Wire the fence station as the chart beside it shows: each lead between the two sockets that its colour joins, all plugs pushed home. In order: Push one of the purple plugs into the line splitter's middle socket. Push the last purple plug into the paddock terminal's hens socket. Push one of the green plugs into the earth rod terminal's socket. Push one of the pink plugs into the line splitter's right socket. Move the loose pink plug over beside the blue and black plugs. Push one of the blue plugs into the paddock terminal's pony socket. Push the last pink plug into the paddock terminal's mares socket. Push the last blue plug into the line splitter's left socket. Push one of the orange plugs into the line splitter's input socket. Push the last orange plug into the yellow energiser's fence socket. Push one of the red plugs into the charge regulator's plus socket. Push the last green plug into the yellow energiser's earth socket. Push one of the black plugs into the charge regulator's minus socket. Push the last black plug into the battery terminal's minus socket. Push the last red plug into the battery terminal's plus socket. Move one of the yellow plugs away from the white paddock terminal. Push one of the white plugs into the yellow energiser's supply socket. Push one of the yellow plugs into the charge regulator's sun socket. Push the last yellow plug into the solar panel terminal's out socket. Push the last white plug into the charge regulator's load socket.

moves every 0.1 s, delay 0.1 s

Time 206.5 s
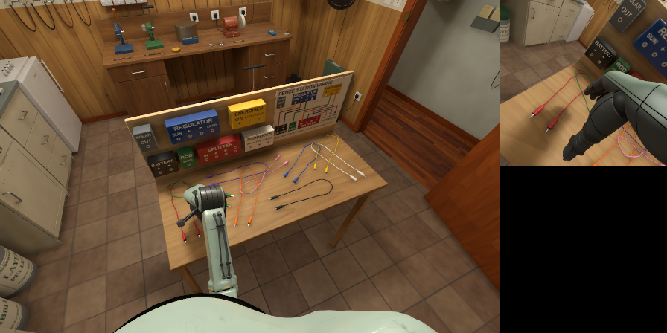C548 R450691361497600501446498584115t519487648i527625649m505626650r484626645e487667263 E465548

hold
Rm500498500
Ri497500500m500477498r500488501
Ri495500500m501448482r500451492
Ri493500499m502437455r502430465
Rm502456450r503442438
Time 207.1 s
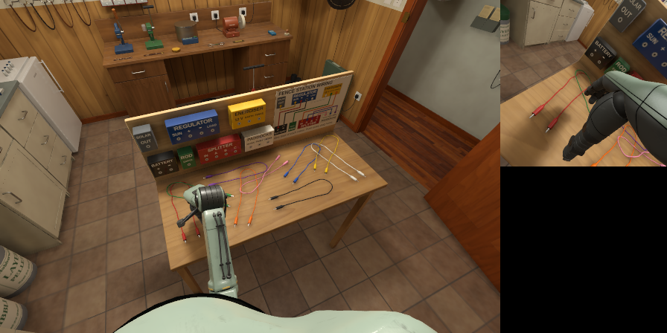C548 R450691361497600500446498584105t519487648i524625649m505597645r484605646e487667263 E465548

Rm502482466r503475446
Rr501496472
Rm500498492r500500492
Rm500499494
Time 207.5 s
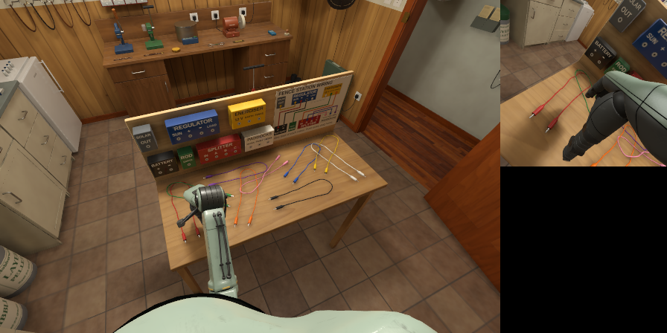C548 R450691361497600501446498584081t520487647i520621650m508553595r486549582e486667263 E465548

R499500500m500500496
B500500498
R498500499 B500500496
R498500499500499500500 B500500494
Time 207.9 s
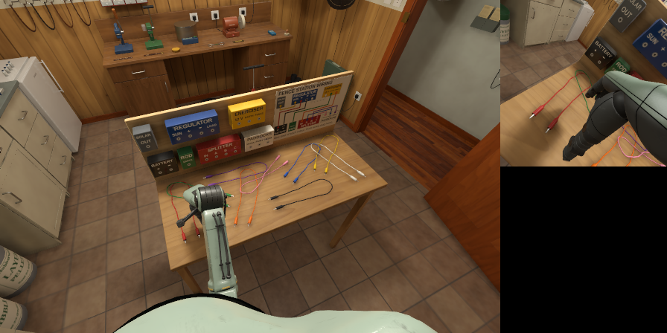C548 R450691361497600500446498584080t520487647i520621650m508552589r487548580e486667264 E465548

R497500498 B500500493
R495500498500499500500 B500500491
R494500497500499500500 B500500490
R493500497500498500500 B500500488
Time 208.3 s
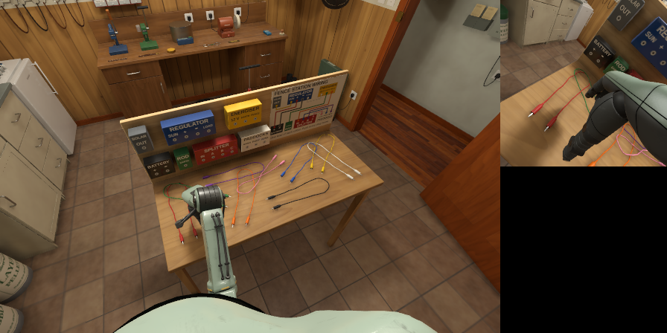C548 R448691361497600501445498584080t520487647i520621650m508553589r487548580e486667263 E465548

R491500496500498500500 B500500486
R489500496500498500500 B500500485
R488500495500497500500 B500500484
R487499494500497500500 B500500483
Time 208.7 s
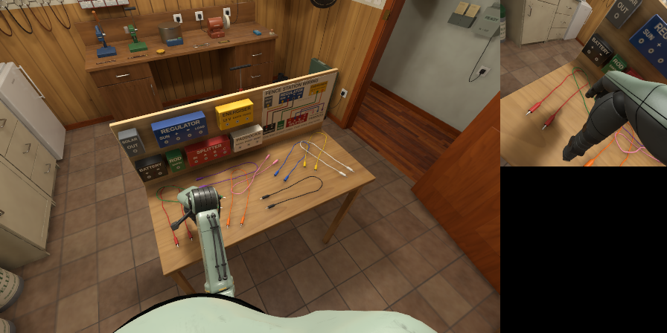C548 R445691359497600501443498582080t520487647i520621650m508553589r487548580e485667263 E465548

R486499493500497501500 B500500481
R485500492500497501500 B500500480
R484500492500497500500 B500500480
R483500491500496500500 B500500479
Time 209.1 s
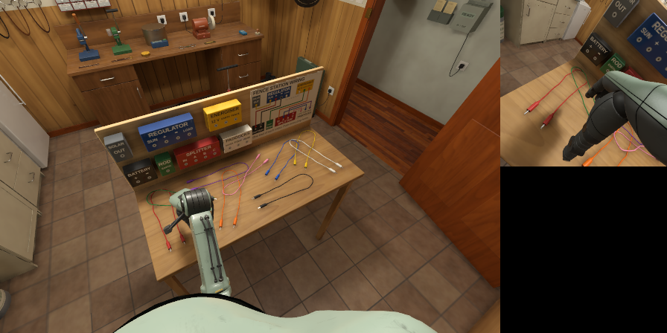C548 R438691356497600501439498579080t520487647i520621650m508553589r487548580e485667262 E465548

R482500490500496500500 B500500478
R482500490499496500500 B500500477
R481500489499495500500 B500500477
R481500488500495501500 B500500476
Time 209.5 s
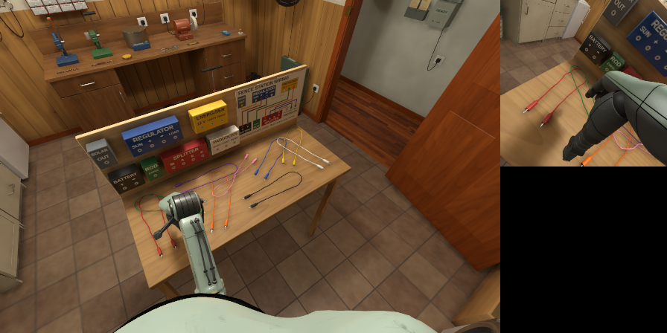C548 R431691352498600500435498576080t520487647i520621650m508553589r487548580e483667262 E465548

R481500488500496501500 B500500476
R481500487500496500500 B500500476
R480500487500495500500 B500500476
R481500486500495500500 B500500476
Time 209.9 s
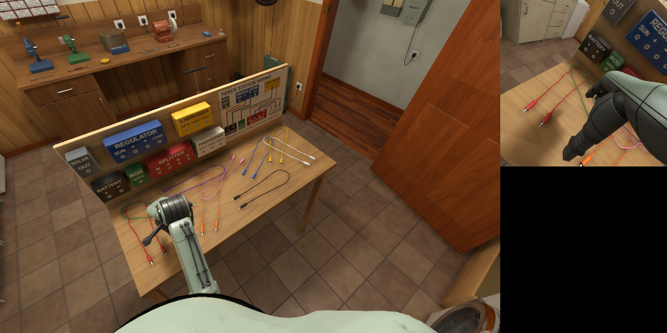C548 R422691347497600500430498571080t520487647i520621650m508553589r487548580e482667261 E465548

R481500486500495501500 B500500477
R481500486500495501500 B500500477
R482500486500496500500 B500500477
R483500486500496500500 B500500478
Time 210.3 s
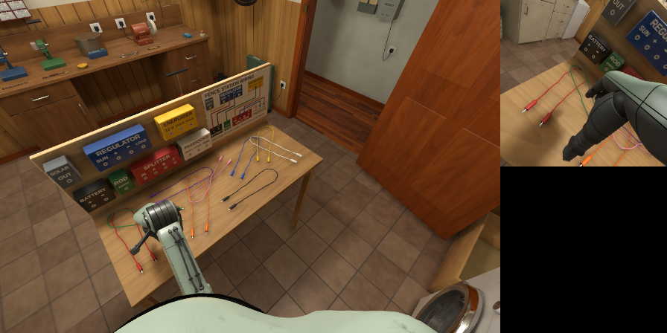C548 R414691341497600500424498565080t520487647i520621650m508553589r487548580e480667260 E465548

R483500485499495500500 B500500479
R483500485499495500500 B500500480
R484500486500496501500 B500500480
R486500486500496501500 B500500481
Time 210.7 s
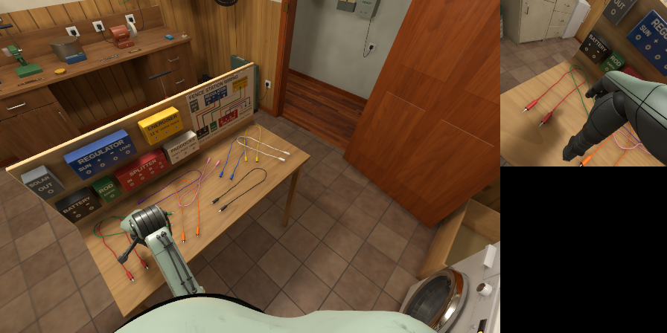C548 R406691335498600499420499560080t520487647i520621650m508553589r487548580e479667259 E465548

R487499487500496500500 B500500483
R487499487500496500500 B500500485
R487500487500497500500 B500500486
R489500489499497500500 B500500487
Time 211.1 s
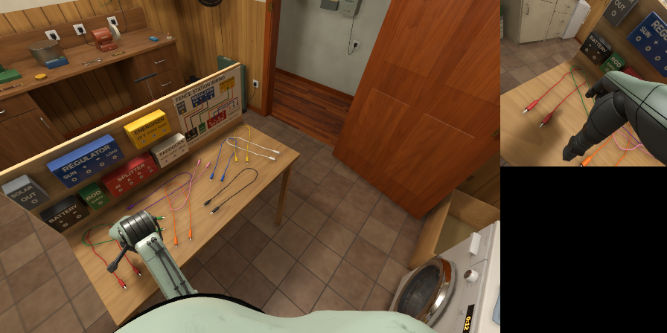C548 R400691329498600500417498555080t520487647i520621650m508553589r487548580e478667258 E465548

R491500490499497501500 B500500488
R492500491500498501500 B500500490
R492500491500498500500 B500500492
R493500492500498500500 B500500493
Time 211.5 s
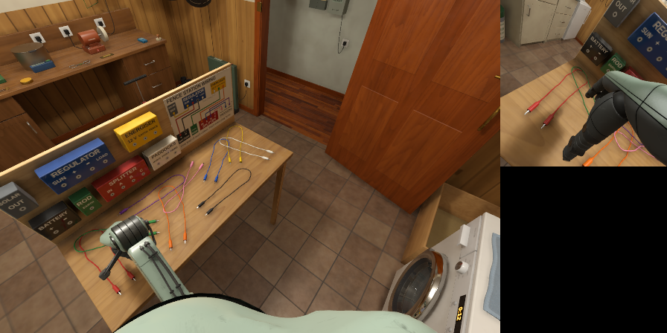C548 R395691324497600499414498552080t520487647i520621650m508553589r487548580e477667257 E465548

R494500494500498500500 B500500495
R496500495 B500500497
R496500495500499500500
R496500495500498500500
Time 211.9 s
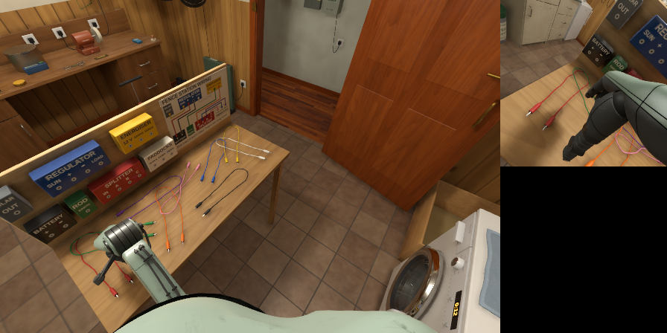C548 R393691321497600499413498549080t520487647i520621650m508553589r487548580e476667257 E465548

R496500495 B500500499
R497500496
R498500497 B501500498
R499500497500499500500 B501500497
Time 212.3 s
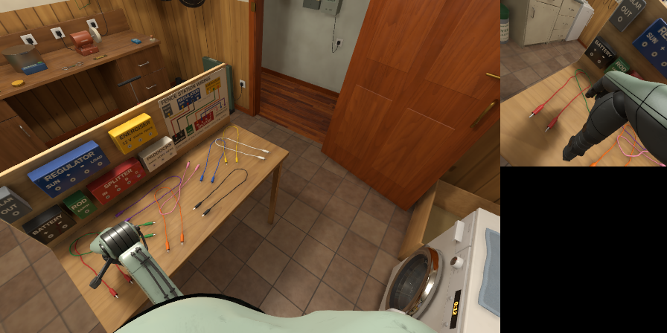C548 R391691319498600499412498548080t520487647i520621650m508553589r487548580e476667257 E465548

R499500498 B501500495
R499500498 B501500495
R498499496 B501500494
R498500495500499500500 B501500494
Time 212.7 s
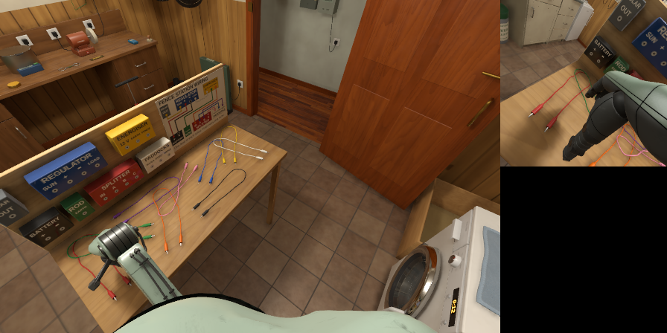C548 R391691318498600499412498547080t520487647i520621650m508553589r487548580e476667257 E465548

R498500495 B501500493
R497500494500498500500 B501500492
R496500493 B501500491
R496500492500499500500 B502500491
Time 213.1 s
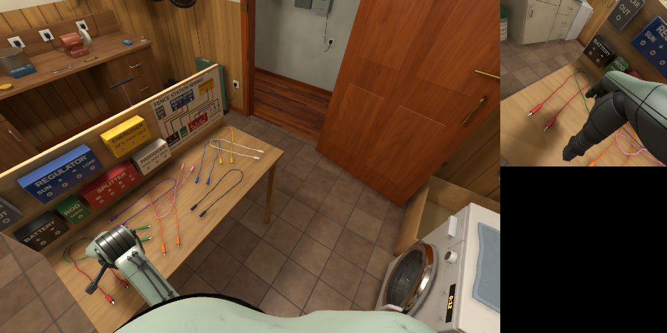C548 R389691316498600499411498546080t520487647i520621650m508553589r487548580e476667256 E465548

R496500491500498501500 B502500491
R496500491 B502500490
R496500491499498500500 B502500489
R495500490499498500500 B502500488
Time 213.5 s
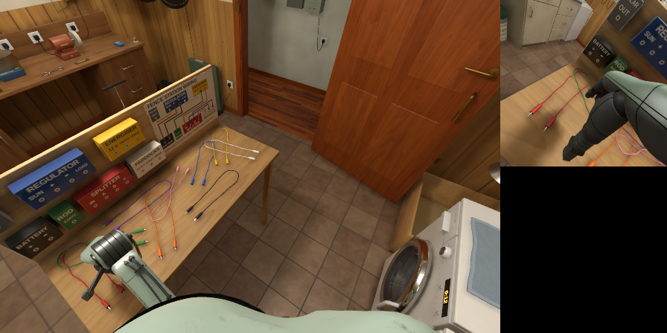C548 R388691312497600499410498544080t520487647i520621650m508553589r487548580e477667255 E465548

R495500490500498500500 B502500487
R495500489500497500500 B502500487
R494500488500497500500 B503500486
R494500486500498500500 B503500486
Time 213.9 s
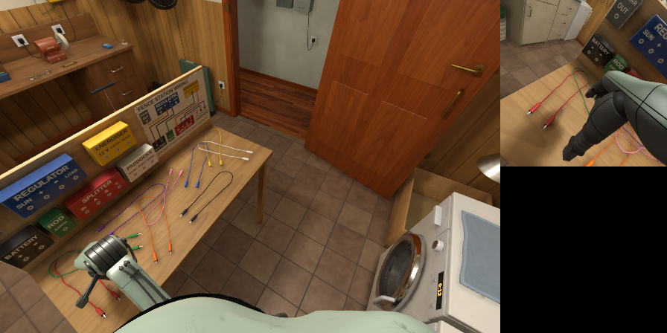C548 R385691308497600499408498540080t520487647i520621650m508553589r487548580e476667254 E465548

R494500486500498500500 B503500485
R494500486500497500500 B503500484
R494499485500497500500 B503500484
R494500484499496500500 B503500483
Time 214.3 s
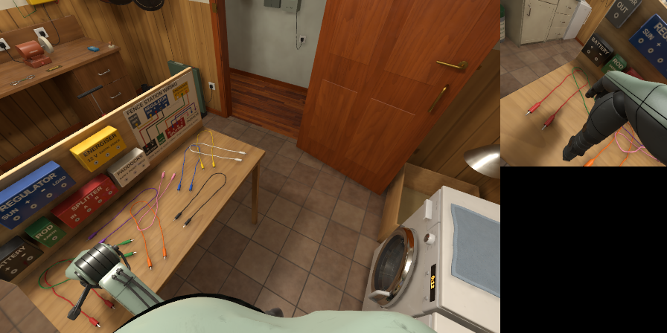C548 R383691302497600499407498537080t520487647i520621650m508553589r487548580e476668253 E465548

R494500484499496500500 B503500483
R494500483500497500500 B503500482
R494500482500497500500 B503500482
R494500482500496500500 B503500481
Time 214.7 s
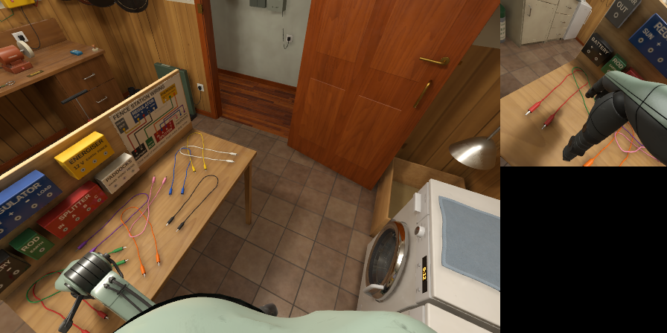C548 R380691294498600499405498532080t520487647i520621650m508553589r487548580e476668251 E465548

R494500481500496500500 B504500480
R495500481499496501500 B504500480
R494500480499496501500 B504500480
R494500479500496500500 B503500479
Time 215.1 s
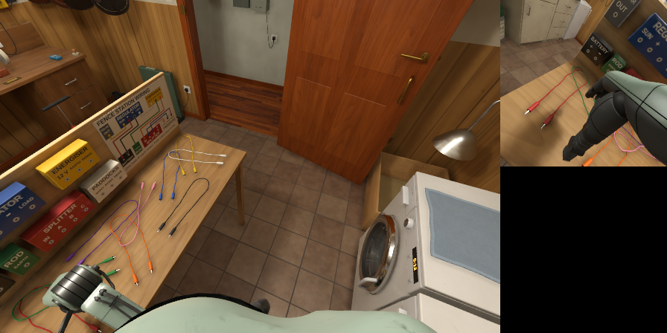C548 R377691286497600499403498526080t520487647i520621650m508553589r487548580e477668250 E465548

R495500478500496500500 B504500479
R495500478500496500500 B504500479
R495500478500496500500 B504500478
R495500478499496500500 B504500477
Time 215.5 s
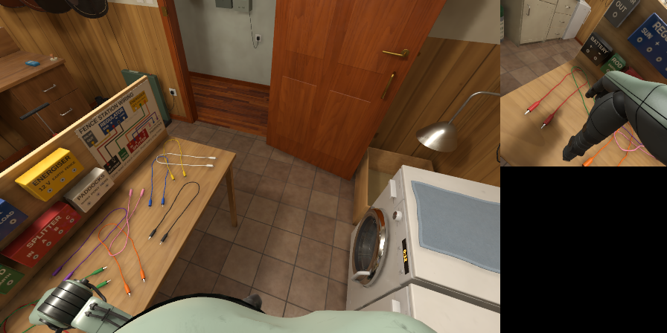C548 R375691277498600499402498520080t520487647i520621650m508553589r487548580e477668249 E465548

R496499477499496500500 B504500477
R496499476500495500500 B504500477
R496500476500495500500 B504500477
R496500476499495500500 B504500477
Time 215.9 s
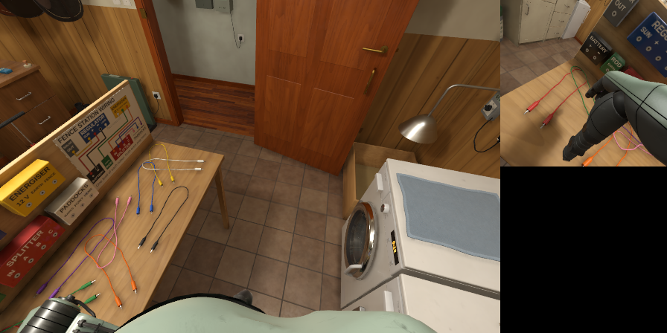C548 R372691266498600499401498514080t520487647i520621650m508553589r487548580e477668247 E465548

R497500475499495500500 B505500476
R498500475500495500500 B505500476
R498500475500495500500 B504500476
R498500474499496500500 B504500476
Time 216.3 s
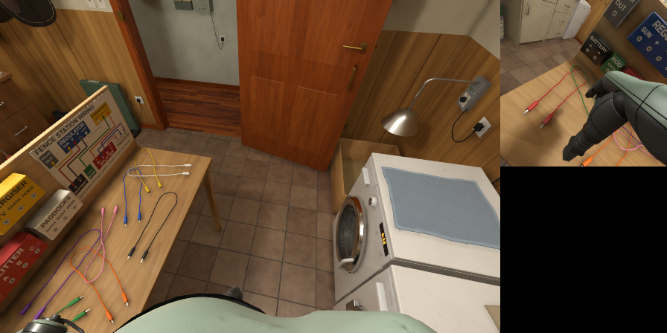C548 R371691255498600499400498506080t520487647i520621650m508553589r487548580e477668245 E465548

R499499473499496500500 B505500475
R499500474500495500500 B505500475
R500500475499495500500 B504500475
R500500474499495500500 B504500475
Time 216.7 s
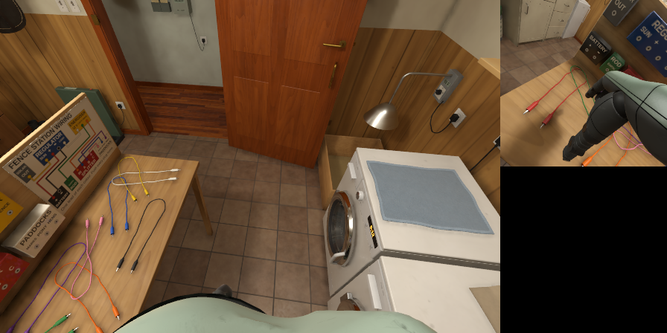C548 R370691244498600499400498499080t520487647i520621650m508553589r487548580e476668244 E465548

R501500472500495501500 B505500475
R502500472500494501500 B505500475
R502500473499494500500 B504500475
R502500474499495499500 B504500475
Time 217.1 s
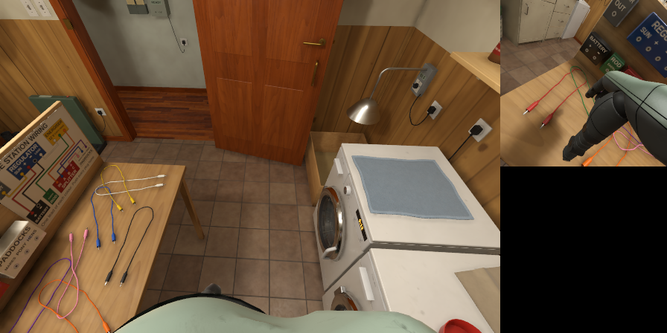C548 R370691232498600498400498491080t520487647i520621650m508553589r487548580e477668243 E465548

R503500474500495500500 B505500475
R503499473500495500500 B505500475
R504500473499495500500 B505500475
R504500474499495500500 B505500475
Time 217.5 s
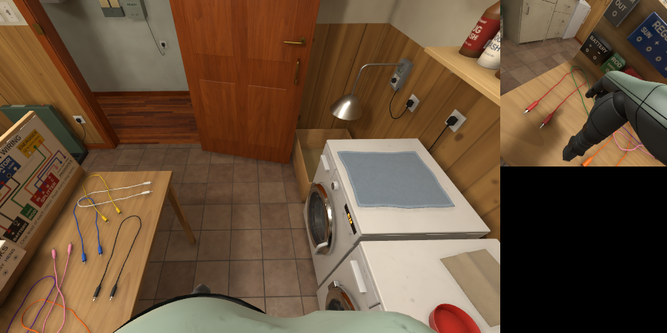C548 R371691220498600498401498483080t520487647i520621650m508553589r487548580e476668241 E465548

R505500474499495500500 B504500475
R506500474499495500500 B504500475
R506500474500495500500 B504500475
R506500474500495500500 B505500476
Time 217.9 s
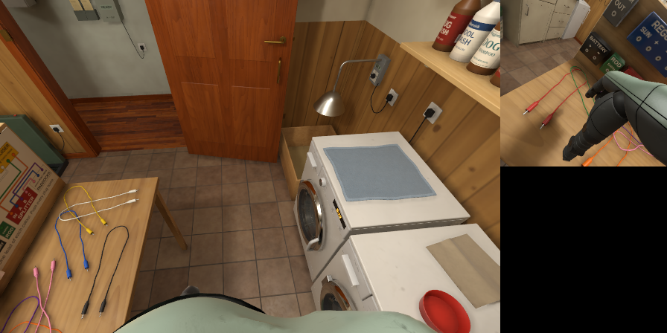C548 R373691208498600497403498476080t520487647i520621650m508553589r487548580e476668240 E465548

R507500474499495500500 B505500476
R508500475499495500500 B504500476
R508500476500495500500 B504500476
R508500475500495500500 B504500477
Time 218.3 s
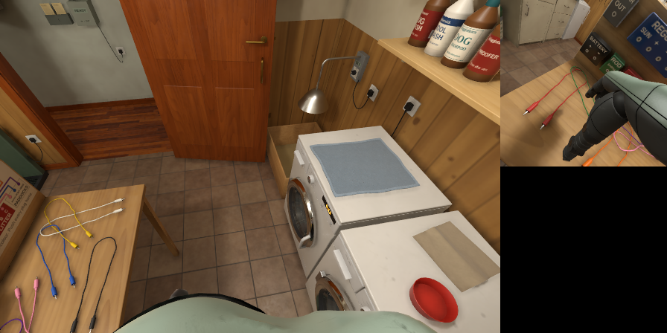C548 R376691197498600497405498469080t520487647i520621650m508553589r487548580e476668238 E465548

R508500475499495499500 B504500477
R509500477499495499500 B504500477
R509500478500495500500 B505500477
R509499478500496500500 B505500478
